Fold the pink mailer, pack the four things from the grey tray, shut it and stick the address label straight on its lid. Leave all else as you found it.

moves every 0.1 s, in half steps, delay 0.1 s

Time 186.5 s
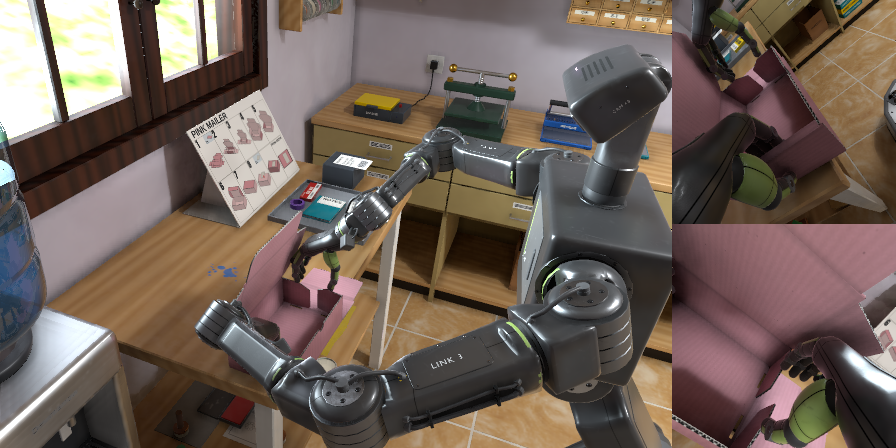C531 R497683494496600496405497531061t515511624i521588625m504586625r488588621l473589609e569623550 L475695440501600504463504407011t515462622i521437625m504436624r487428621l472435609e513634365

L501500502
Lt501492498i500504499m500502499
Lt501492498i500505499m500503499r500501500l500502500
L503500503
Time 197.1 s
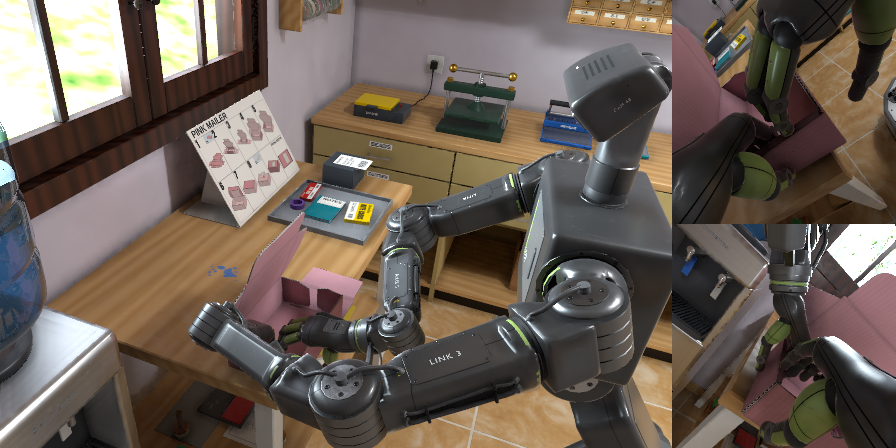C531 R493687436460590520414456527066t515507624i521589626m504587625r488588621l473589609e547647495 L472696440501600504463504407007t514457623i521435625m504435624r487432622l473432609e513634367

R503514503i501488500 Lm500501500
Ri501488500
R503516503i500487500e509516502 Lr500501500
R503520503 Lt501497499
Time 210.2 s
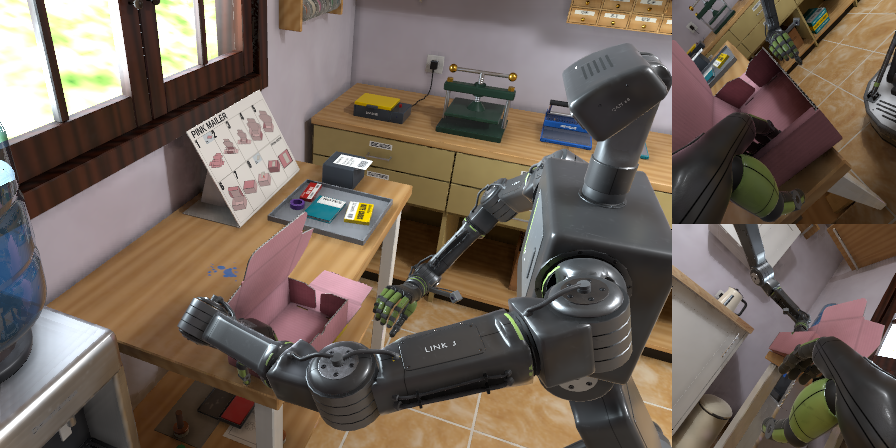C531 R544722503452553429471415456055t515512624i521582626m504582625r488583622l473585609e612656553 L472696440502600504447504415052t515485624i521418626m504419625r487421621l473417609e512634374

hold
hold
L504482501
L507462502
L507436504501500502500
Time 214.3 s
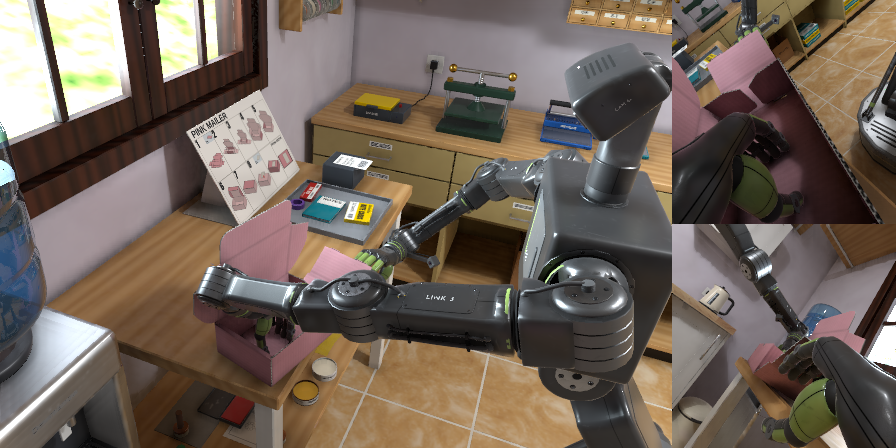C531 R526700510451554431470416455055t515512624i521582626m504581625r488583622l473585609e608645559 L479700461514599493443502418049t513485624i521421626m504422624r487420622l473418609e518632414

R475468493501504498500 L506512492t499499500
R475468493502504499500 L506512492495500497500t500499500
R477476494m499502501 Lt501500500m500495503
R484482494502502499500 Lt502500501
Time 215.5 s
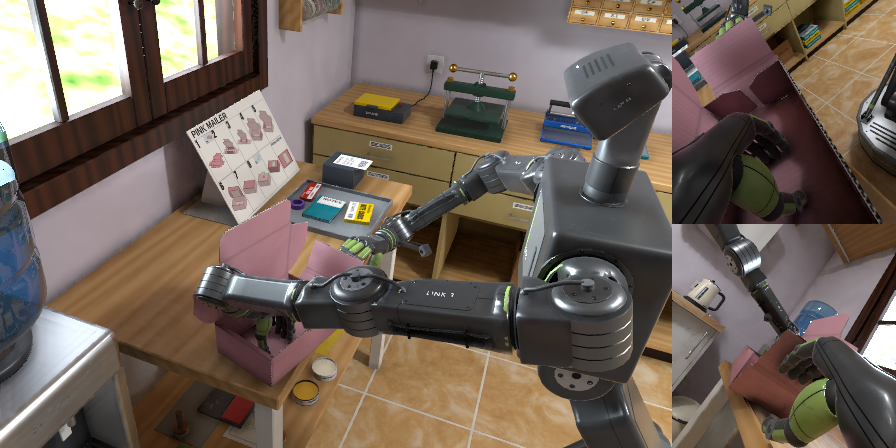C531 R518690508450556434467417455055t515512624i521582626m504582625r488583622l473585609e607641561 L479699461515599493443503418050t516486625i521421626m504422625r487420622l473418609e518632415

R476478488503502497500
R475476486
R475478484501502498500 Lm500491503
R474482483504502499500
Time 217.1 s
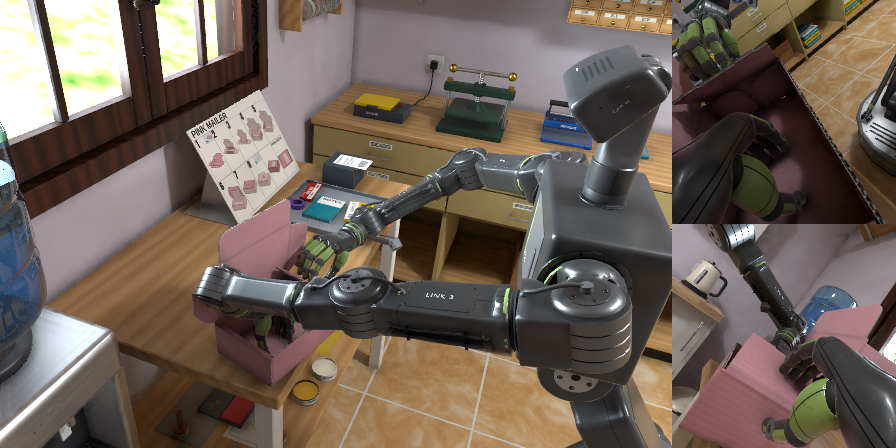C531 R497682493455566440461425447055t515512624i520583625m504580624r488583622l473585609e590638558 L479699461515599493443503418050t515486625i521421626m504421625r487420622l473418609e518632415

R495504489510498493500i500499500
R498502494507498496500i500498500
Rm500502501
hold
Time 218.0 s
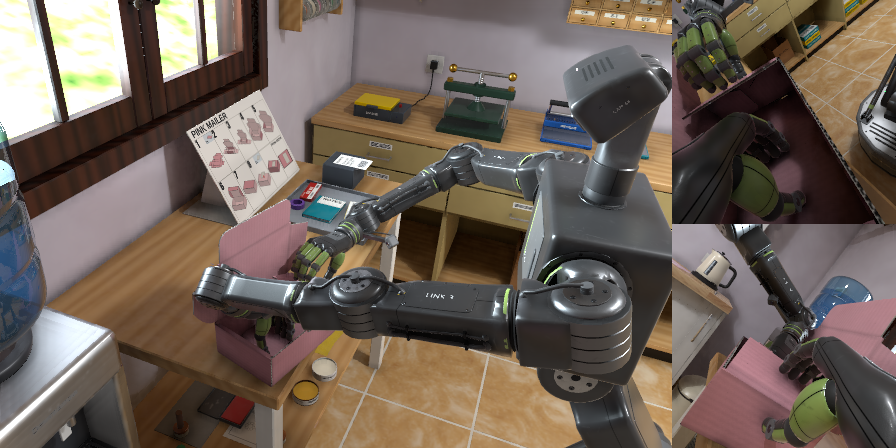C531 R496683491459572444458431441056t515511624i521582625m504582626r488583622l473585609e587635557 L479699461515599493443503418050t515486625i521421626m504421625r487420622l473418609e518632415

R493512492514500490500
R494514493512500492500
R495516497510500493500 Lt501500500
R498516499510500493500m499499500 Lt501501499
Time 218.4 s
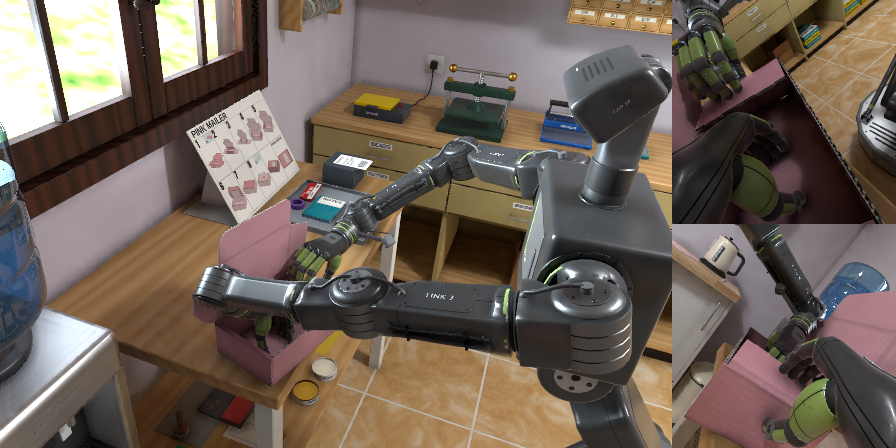C531 R495686490463579450454438436056t515511624i521582625m505583626r488583622l473585609e583631557 L479699461515599493443503418050t515486625i521421626m504421625r487420622l473418609e518632415

R498514499510500493500
R497516497512502492500 Lm500490503
R498518499514502490500m500498499 Lt500500501
R500514500512500490500
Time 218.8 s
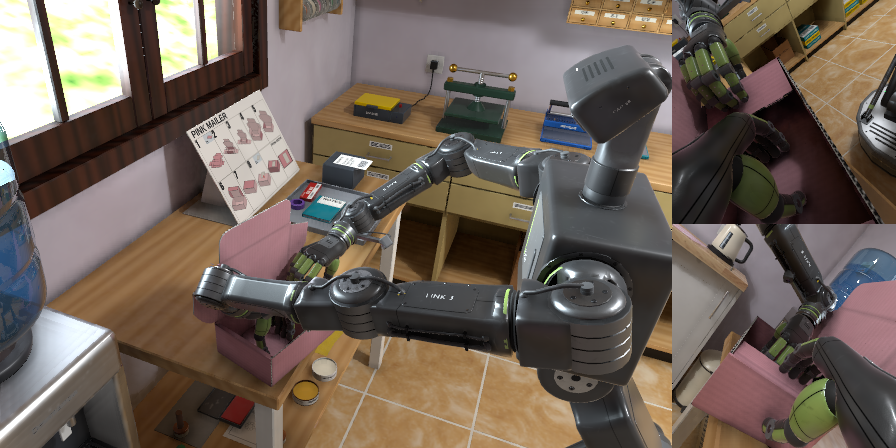C531 R494690490468584456451446432056t515511624i521582625m504583626r488583622l473585609e580628556 L479699461515599493443503418051t516486624i521421626m504421625r487420622l473418609e518632415

R500510500508500493500i500499501m500498500
R500506500
Ri500498500 Lt499499500
R500502500502500499500
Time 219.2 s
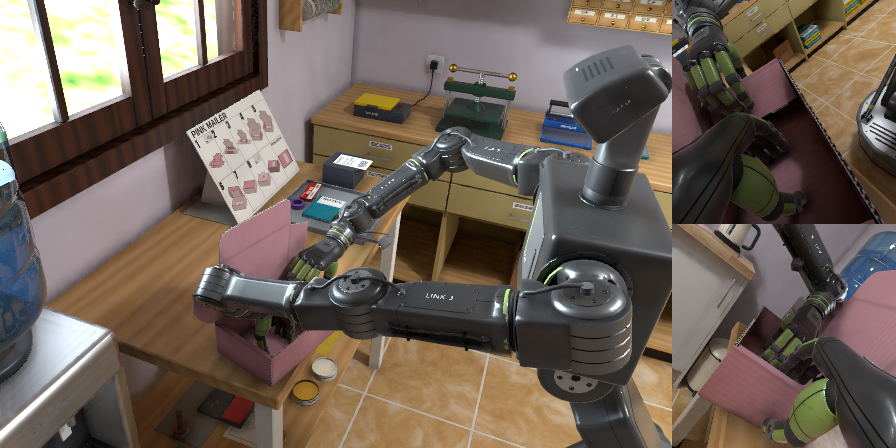C531 R494692491471588461449452429056t515511624i521583626m504582625r488583622l473585609e577625555 L479699461515599493443503418051t515486625i521421626m504420625r487420622l473418609e518632415

Rm500498500 Lm501490503
Rt500505500i500499500m500499500r500495500l500496500
R500500500503500497500i500501500m500500501 Lt499499499
R500500500507500496500t500505500m500501500r500495500l500496500
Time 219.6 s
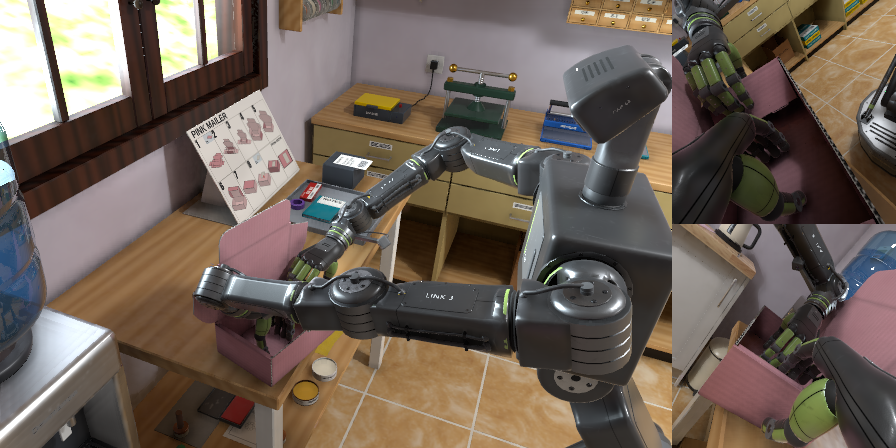C531 R494692491472588462449452428055t515512624i521582625m504582625r488581622l473583609e577625555 L479699461515599493443503418051t515486625i521421626m504420625r487420622l473418609e518632415

R499502498510500493500t500501500i500499500m500499500r500499500
R501504498514500490500t501504500i500496500m500498500 Lt500501500
R499504496515500487500t501505500i500495500m500497500r500499500 Lm500490503
R499504498515500487500t500506499i500495500m500497500l499498500
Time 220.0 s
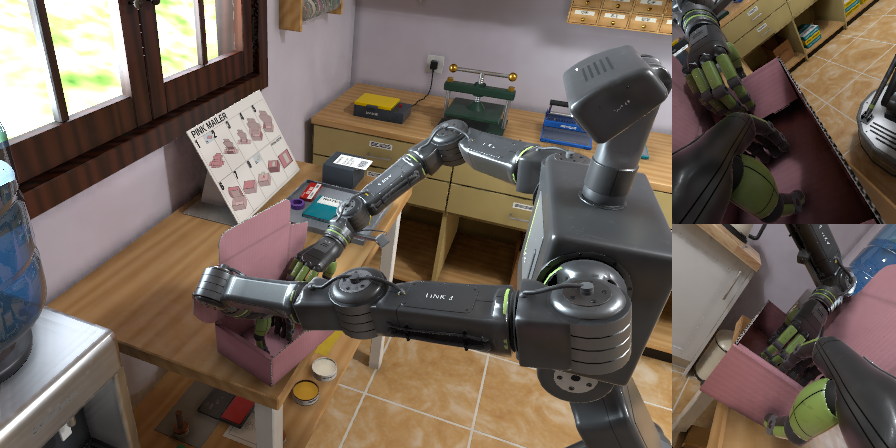C531 R494693491476592468447460425050t515517624i521582625m504582625r488579622l473580609e574619554 L479699461515599493444503418050t515485624i521421626m504420625r487420622l473418609e518632415

R500502500512500490500t500505499i500495500m500496500l499497500
R500500500508500493500i500495500m500496500r500499500l500496500 Lm499491503
R500500500505500496500t500503500i500495500m500496500
R499500498504500499500t500503500l500497500
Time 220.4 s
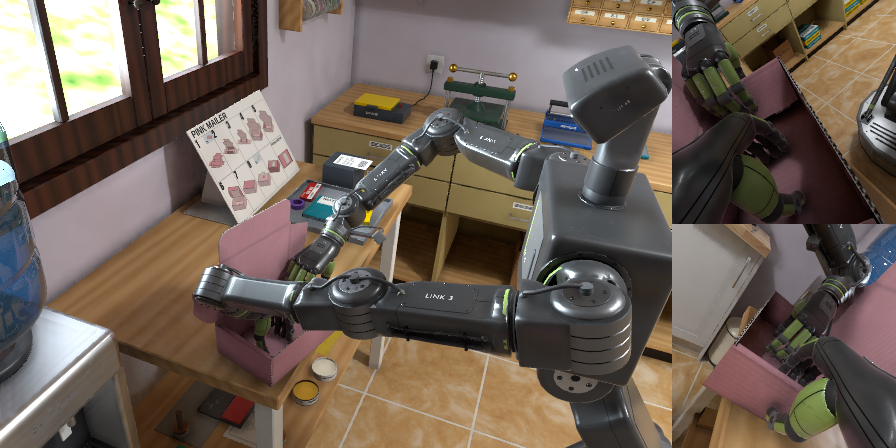C531 R494693491483596476444470422040t515523624i521578626m504579625r488578622l472577609e569612551 L479699461515599493443503418051t515486624i521421626m504420625r487420622l473418609e518632415

Rt500504500i500496500m500497500r500499500
Ri500495499m500496499l500498500
Rt500504499l500498500
R499500498502500499500t500506499r500499500
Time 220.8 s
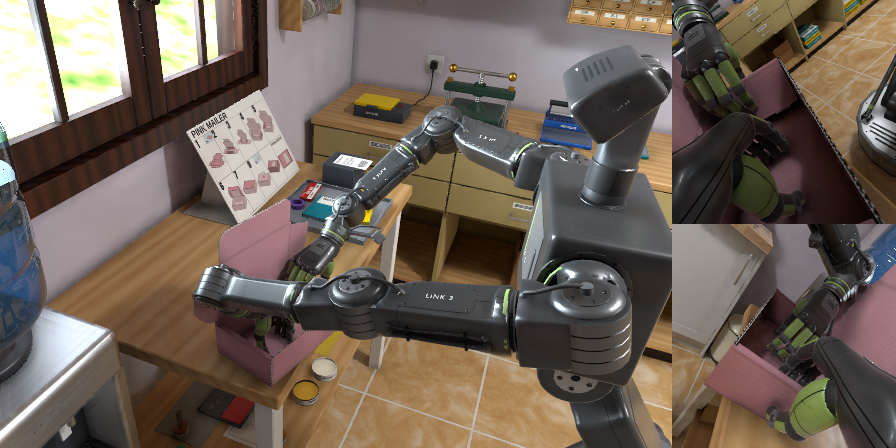C531 R494693491483596478444472422037t515524624i521576626m504576625r488577622l472574609e568611551 L479699461515599493443503418050t515486624i521421626m504420625r487420622l473418609e518632415

R499498498507500496500t500507499i499495500m500497500
R499498498512500492500t501508499r500499500l500499500
R497500497516500489500t501509498i499494499m500496500r500498500
R497500497517500487500t501511498i500493499m500495500l500498500
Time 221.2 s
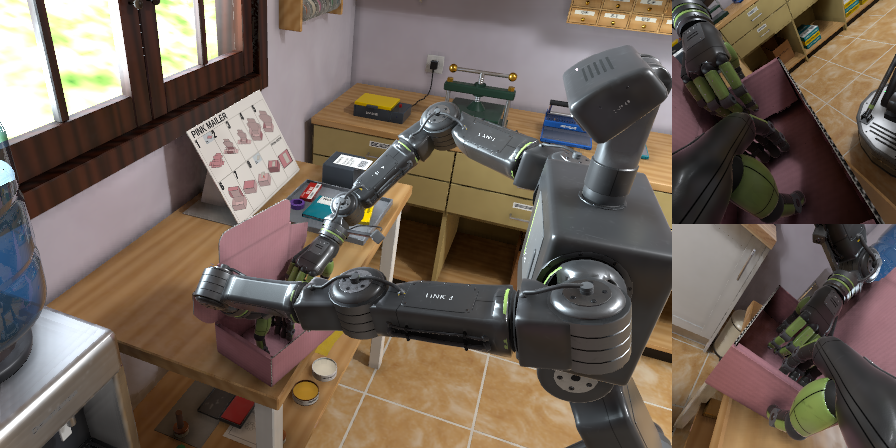C531 R494694492486597482443477421033t515526624i521574626m504574625r488577622l472572609e566607549 L479699461515599493443503418050t515486624i521421626m504420625r487420622l473418609e518632415

R499500498517500487500t501512497i500493499m500496499r500498500l500498500
R499498498516500489500t500512497m500497499r500498500l500498500
R499498496512500492500i500495499m500497499l500497500
R499496496507502496500t500507498i500497499m500498500r500498500 Lm500491503
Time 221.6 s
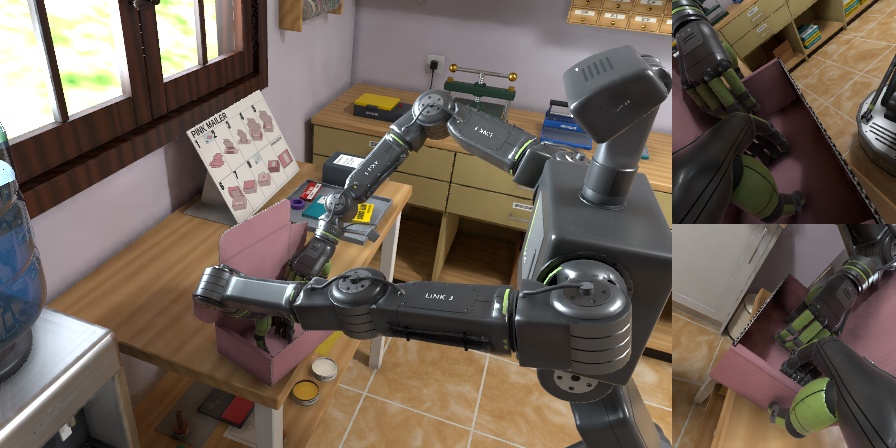C531 R495694492495600494442492419025t516530623i521569625m504570624r488574622l473570609e559598541 L479699461515599493443503418050t515486624i521421626m504420625r487420622l473418609e518632415

Rt500505499i500498500m500499501
Rt500503500i500500501m500501501
Rt500501500i500501501
Rt500501500
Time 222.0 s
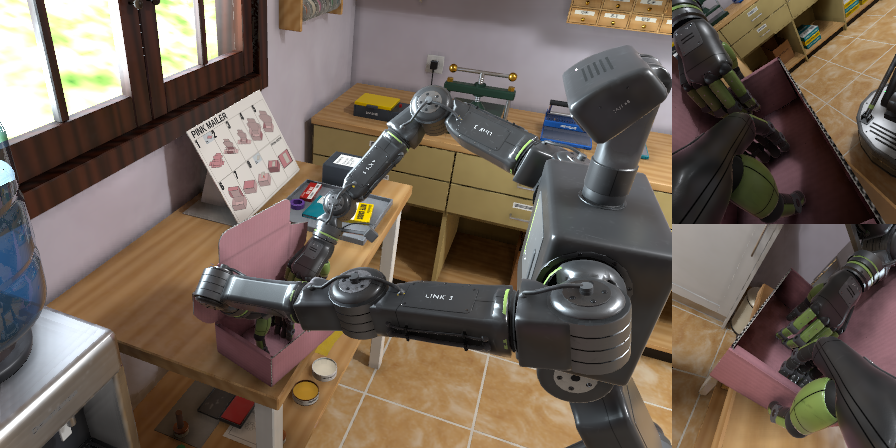C531 R495694492497600497441496419025t515529624i521569625m504569625r488572622l473568609e558596539 L479699461515599493443503418050t515486624i521421626m504420625r487420622l473418609e518632415

hold
Rt500501500
hold
Rt500508498i500497499m500499500r500499500
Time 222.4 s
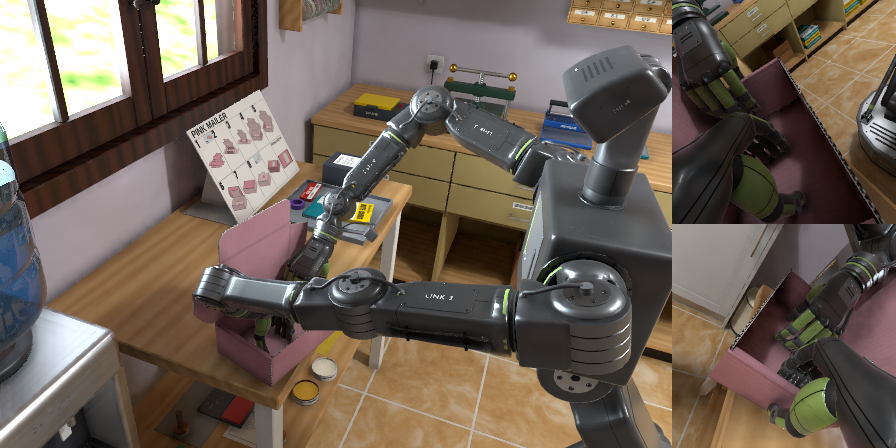C531 R495694492497600497441496419027t515528624i521570626m504570625r488572622l473568609e558596538 L479699461515599493443503418050t515486624i521421626m504420625r487420622l473418609e518632415

R502502501t501515495i500494498m500497499r500498500
R504504505t501519494i499492498m500496499r500497499
R504506505
R503506503i500492498m500496499r500498500l500498500
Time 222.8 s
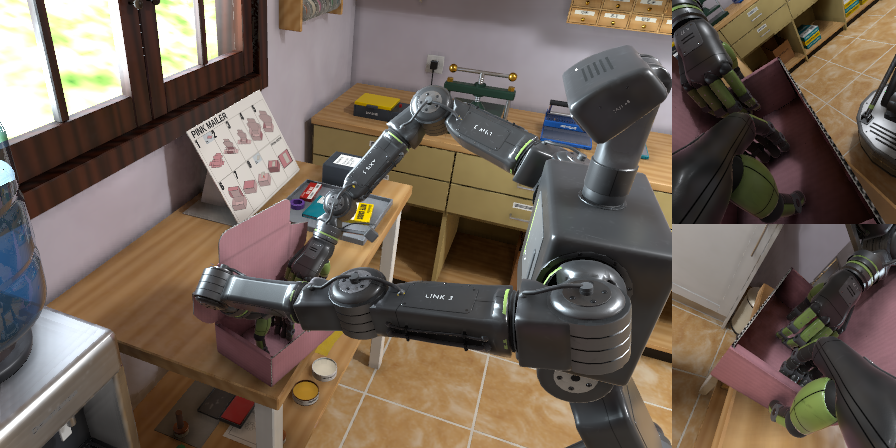C531 R495694493497600497441496419020t515532623i521568625m504568625r488570621l473568609e558596539 L479699461515599493443503418050t515486624i521421626m504420625r487420622l473418609e518632415

R504506505t501513496i500491498m500495499
R504506505
R503508503r500498500
R503508503
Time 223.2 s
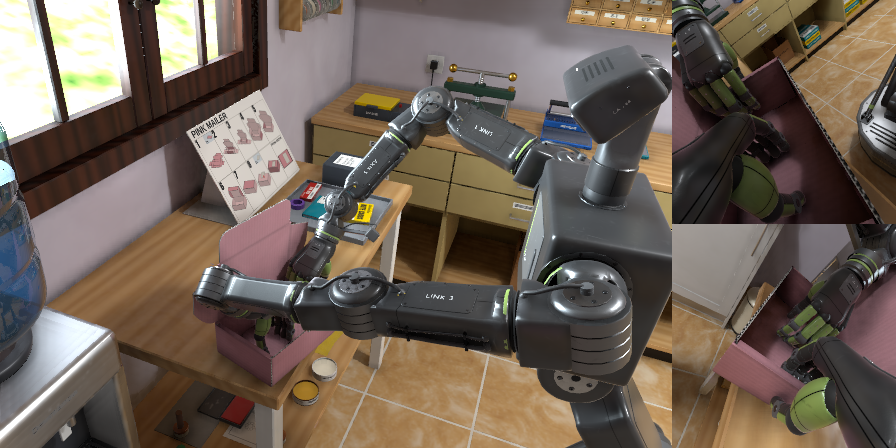C531 R495695493496600497441495419017t516536622i521568625m504568625r488569621l473566609e558597540 L479699461515599493443503418051t515486624i521421626m504420625r487420622l473418609e518632415

Lm500492503
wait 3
R503502503t501514495i499489497m500494498r500497499
R504496505t501516494i499488497m500493498
R503496503t501517494i500487497m500492498l500499500
Ri500486497
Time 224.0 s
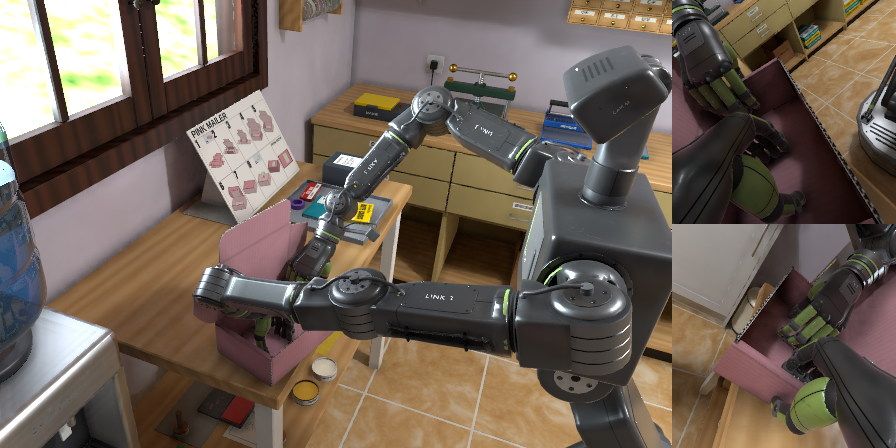C531 R496695494497600497442495419016t516536622i521568625m504568625r488568621l473566609e559596540 L479699461515599493443503418051t515486624i521421626m504420625r487420622l473418609e518632415

Rm500492497l500498500 Lm500493503
Rt501517493i499486496m500491497
hold
hold
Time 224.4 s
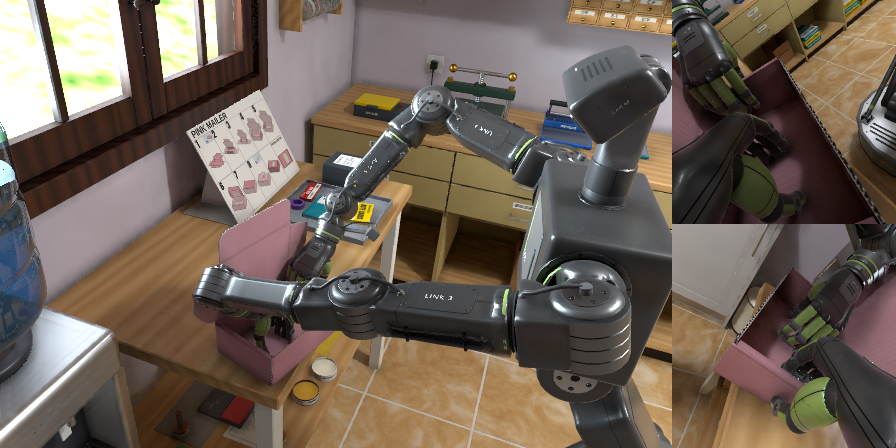C531 R496694494497600497441495419015t516536622i521566625m504567625r488567621l473564609e559596540 L479699461515599493443503418051t515486624i521421626m504420625r487420622l473418609e518632415

hold
Lm499493503
hold
hold
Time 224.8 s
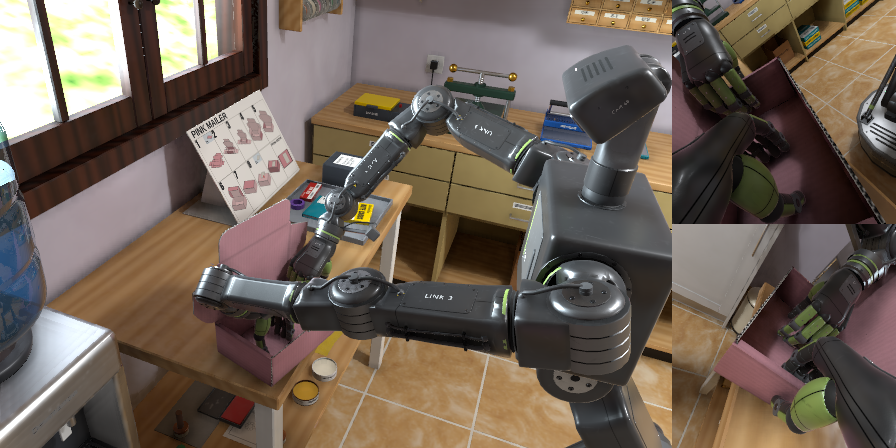C531 R496694494497600497441496419014t515537622i521566625m504566625r488566621l473564609e559596540 L479699461515599493443503418051t515486624i521421626m504420625r487420622l473418609e518632415

hold
hold
Lm499494503
Rt502522491i499484495m501491497r500498500l500498500
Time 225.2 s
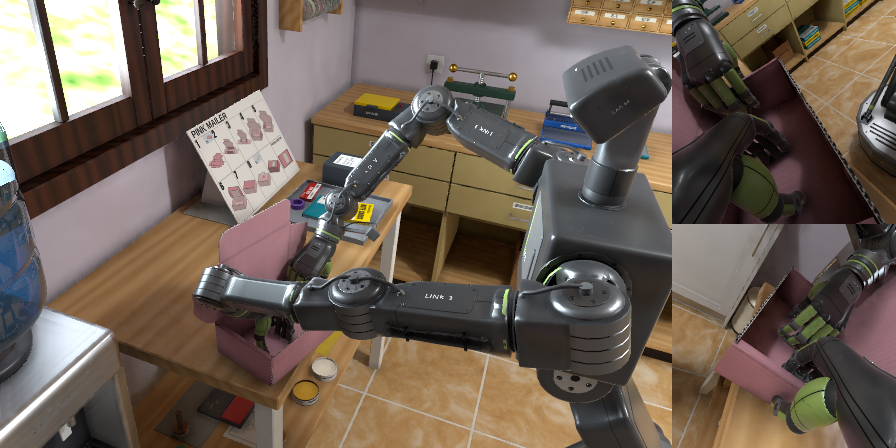C531 R496694494497600497441496419013t515537622i521565625m504566625r488566621l473564609e559596540 L479699461515599493443503418051t515486624i521421626m504420625r487420622l473418609e518632415

Rt502525489i499483494m501490496r500497500
Rm500490497
Ri500484495r500497499l500497499
Rt503523489i500485495r500497499
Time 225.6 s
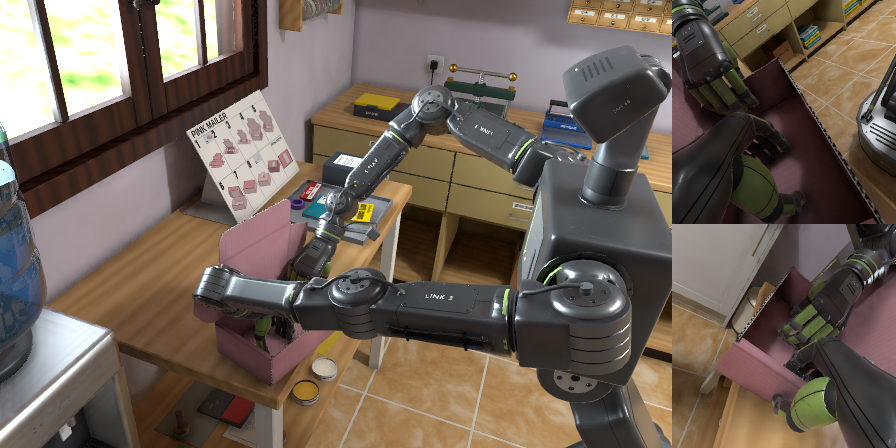C531 R496695494497600497441496419008t515540622i520562624m504563624r488564621l472562610e559596540 L479699461515599493443503418050t515486624i521421626m504421625r487420622l473418609e518632415

Rt503522490m500494498
Lm500492503
Rt502524489i499487496m501493498
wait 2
Ri500486495m500493497
hold
Lm500491503
hold
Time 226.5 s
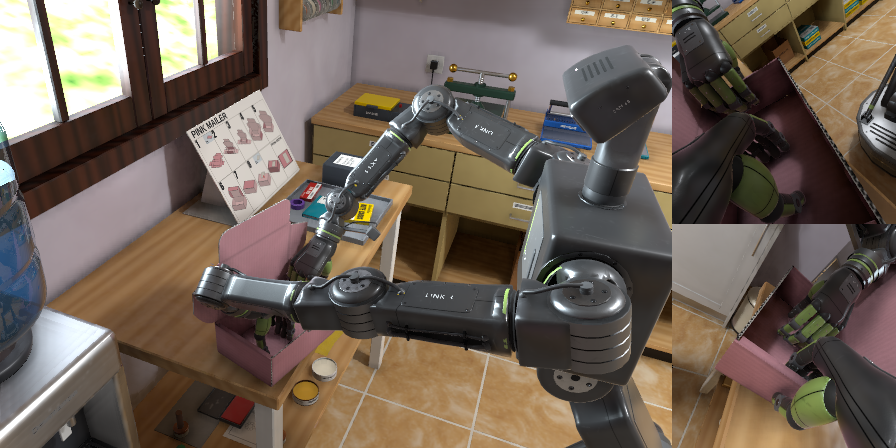C531 R496694494497600497441496419004t516541622i522559625m504560624r488561620l472561609e559596540 L479699461515599493443503418050t515486624i521421626m504421625r487420622l473418609e518632415

Lm500491502
Rt501516493i499491497m500495498
Rt500504499i500498500m500499500l500499500
Rt500499500i500502500m500502500r500502500l500502500
Rt500497500i500504500m500504500r500504500l500503500
Rt500492500i500507500m500507500r500507501l500508500
Rt499488500i500507500m500506500l500508500 Lt501500501m499492503
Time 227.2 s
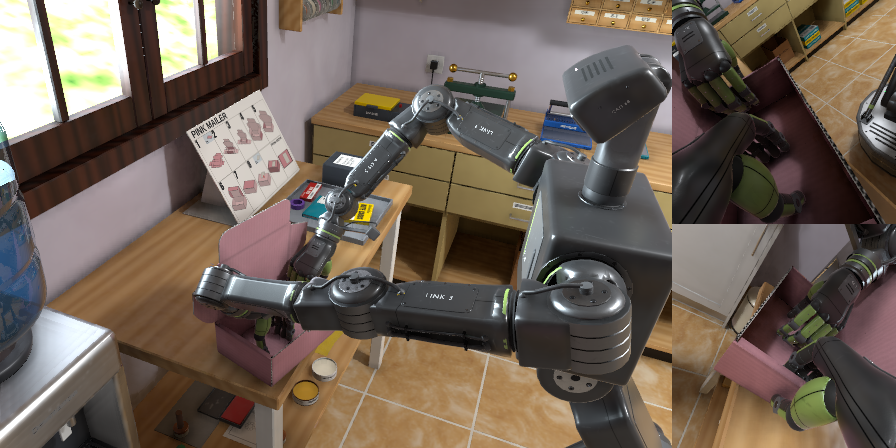C531 R496694494497600497441496419009t516537623i522561625m504562625r488563620l473562609e559596540 L479699461515599493443503418050t515486624i521421626m504420625r487420622l473418609e518632415

Rt499490501r500502501
Ri499502500r500501501
Rt500498501m500501501 Lt501501500
hold
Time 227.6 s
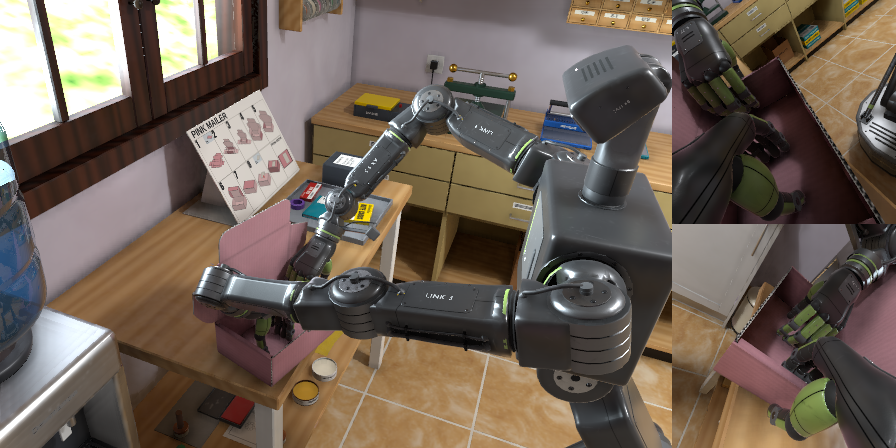C531 R496694494497600497441496419027t515526624i521568625m504568625r488568622l473570609e559596540 L479699461515599493443503418050t514485625i521421626m504420625r487420622l473418609e518632415

hold
Lt501501500
Lm500493503e507504508
hold
R501498498 L510514493e512502519 B500499500
R501498496 L510514491
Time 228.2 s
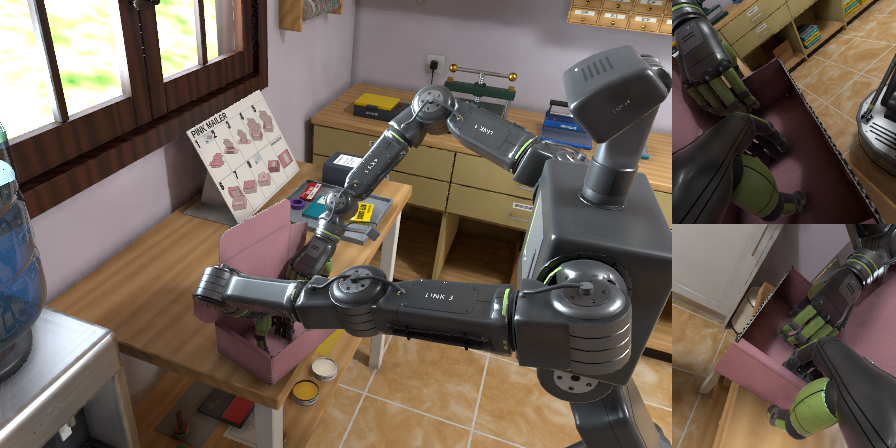C531 R496694494497600497441496419028t515525624i521568625m504569626r488569622l473570609e559596540 L479699461515599493443503418051t515486625i521421626m504420625r487420622l473418609e518632416

L510514491 B501498500
hold
hold
hold
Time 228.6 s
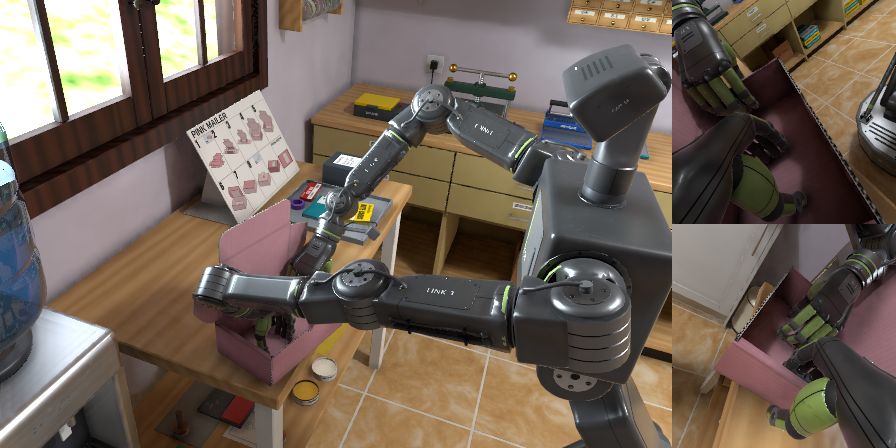C531 R496694494497600497441496419028t515525624i521568625m504569626r488569622l473570609e559596541 L479699461515599493443503418051t515487625i521421626m504421625r487420622l473418609e519631419

L503498497500500500500
hold
Lt500499500m499493502
Lt499499500m499496501
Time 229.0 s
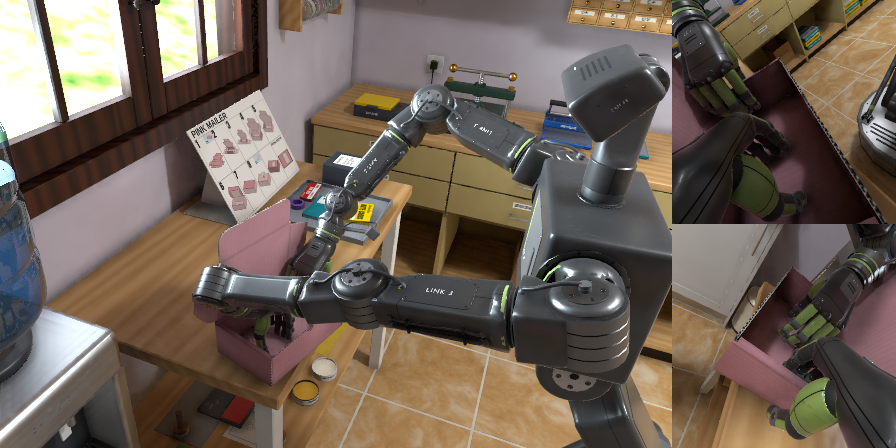C531 R496694494497600497441496419028t515525624i521568625m504569626r488569622l473570609e559596540 L478699461516599494443504418053t516486625i521421626m504417627r487420622l473418609e519631419

Lm499497501
R504498499 B501500500
Lm499498500
Lm499499500
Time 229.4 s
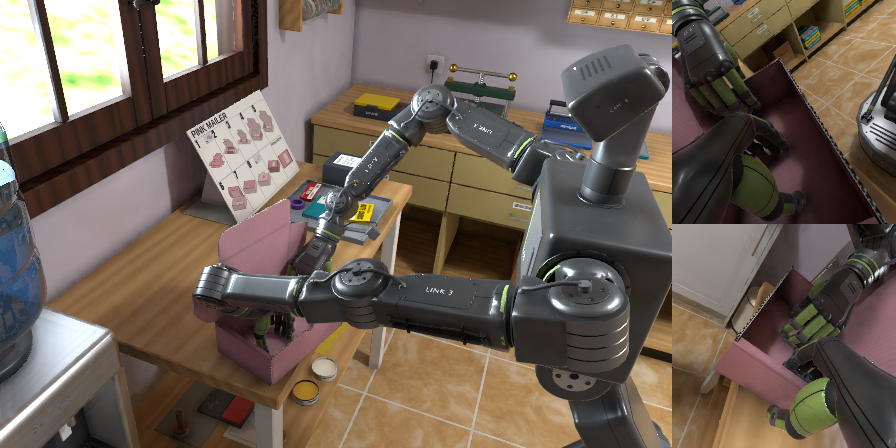C531 R496694494497600497441496419028t515525624i521568625m504569626r488569622l473570609e559596541 L478699461515599494443504418052t515486625i521421626m504417627r487420622l473418609e519631420

Lm499500500
R501498498 Lm500501500
Lm500502499
Lm500503499
hold
Lm500503500
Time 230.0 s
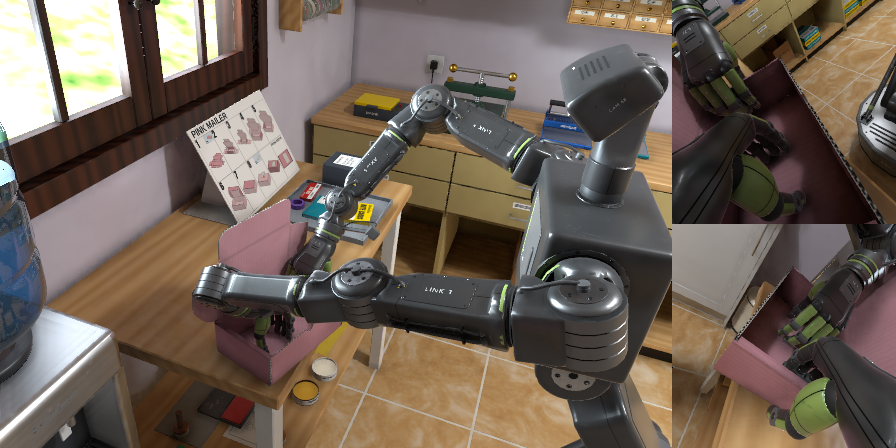C531 R496694494497600497441496419028t515525624i521568625m504569626r488569622l473570609e559596541 L478699461516599493443503418052t515486625i521421626m504418626r487420622l473418609e519631420

Lm500503500
Lm500504500
hold
Rt500505500i500496500m500495500r500495500l500496500 L505496496500500500500
R501498496l500495500
Rt500505500i500496500m500494500r500495500l500495500 Lm501502500
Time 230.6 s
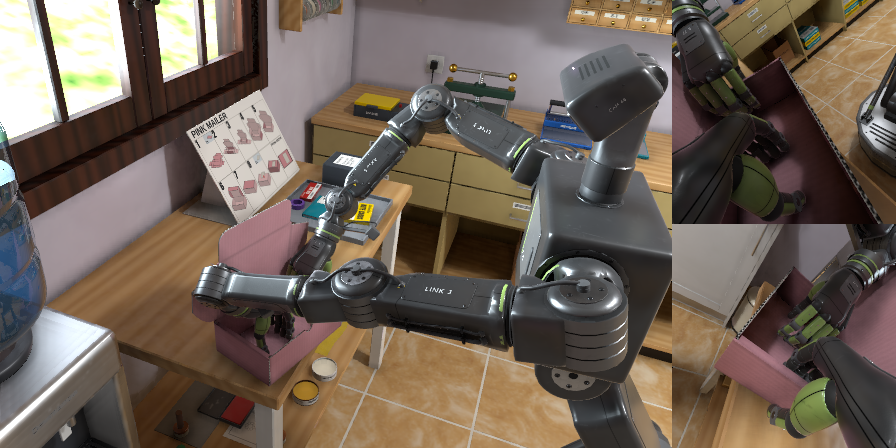C531 R496694494497600497441496419023t515528624i521566625m504566626r488566622l473568609e559596541 L478699461516599493443504418050t515486625i521421626m504422625r487420622l473418609e519631420

R501498496t500504500i500496500m500494500r500495500l500496500 Lm501500500
Rt500504500i500496500m500494500r500495500l500496500 Lm500499500
Rt500504500i500496500m500497499r500494500l500496500
Rt500504500i500496500m500501499r500494500l500496500 Lm500499500
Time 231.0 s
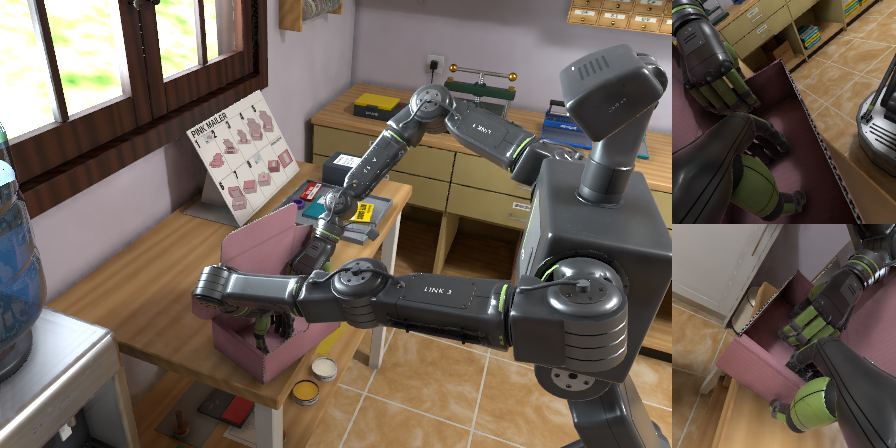C531 R496694494497600497441496419012t515533624i521561625m504559626r488560622l473562609e558596540 L478699461516599493443503418050t515486625i521421626m504422625r487420622l473418609e519631420

Rt500504500i500496500r500494500l500496500 Lm500499500
Rt500504500i500495500m500501500r500497500l500496500
Rt500504499i500499500m500499500 B501498500
Rt501513495i500495498m500496499r500499499 B501496500
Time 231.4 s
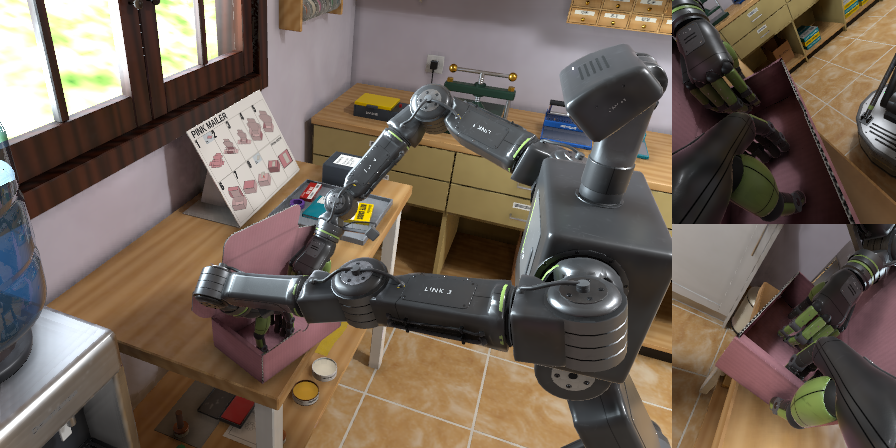C531 R496694494497600497441496419009t515536625i521558626m504561625r487555622l473557609e558596540 L478699461516599493443503418050t515486625i521421626m504421625r487420622l473418609e519631420

Rt502522491i499490496m500494498r500498499 B502495500
Rt503524490i499487495m500494498r500497498 L506498498 B502494500
Ri499485494m500494498r501494497l500499500 B503493500
Rl500498500 B503492500
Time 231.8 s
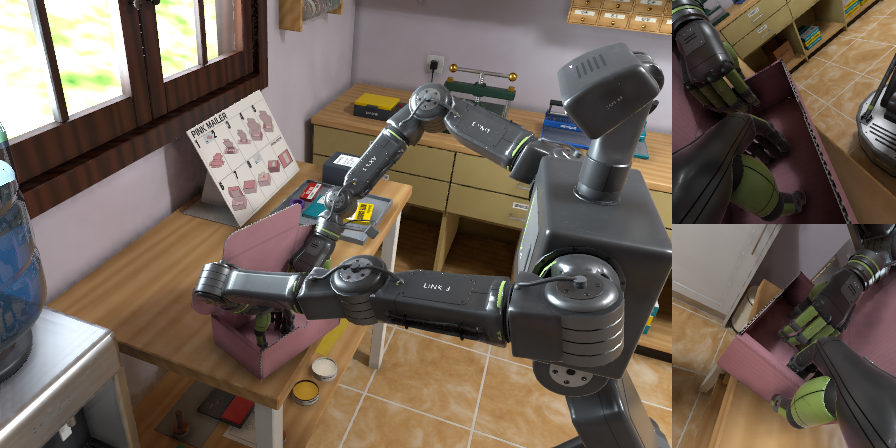C531 R495694496497600497441496419004t515539624i521558625m504558624r487556622l473557609e558596543 L478699464516599493443503418050t515486625i521421626m504421625r487420622l473418609e519631422

Rt502523490r501495498 B504491500
B504490500
B503490500
B503491500
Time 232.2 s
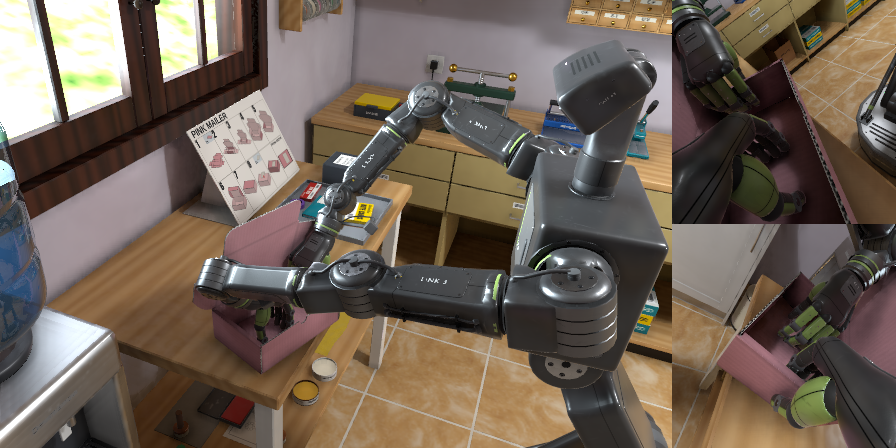C531 R495695501497600497441496419004t515539624i521558625m504557625r487555622l473555609e558596547 L478699468516599493443503418050t515486625i521421626m504421625r487420622l473418609e518631426

B504491500
B504491500
B503492500
B502493500
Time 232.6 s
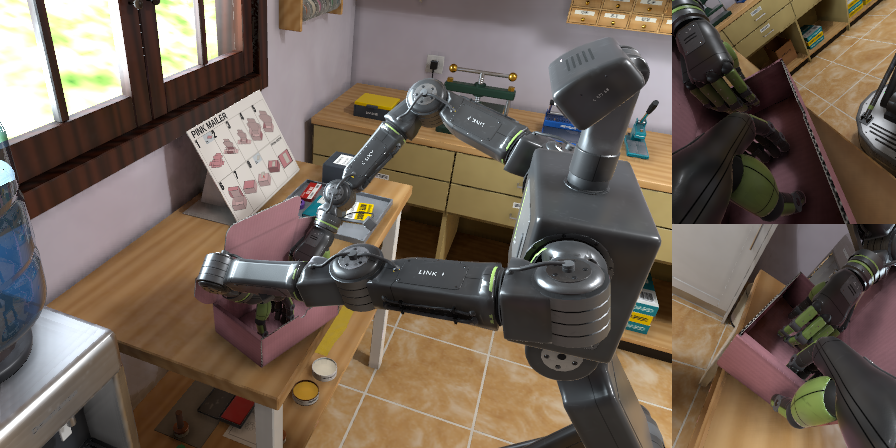C531 R495695505497600497441496419004t515539624i521558625m504557625r487555622l473555609e557596551 L477699472516599493443503418050t515486625i521421626m504421625r487420622l473418609e518631430

B502494499
B502495500
B501496500
hold
